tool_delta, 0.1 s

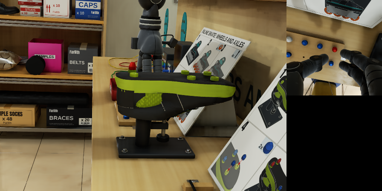R 24 263 1029, 0 100 -1, 29 -1 -96, 24, tips 0 -24 176, 15 23 178, -15 22 178. Base. Camera 359, 2 26 97, 100 -7 0

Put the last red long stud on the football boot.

R501500511501500481499t500500500i500501500m500500500 B500500500
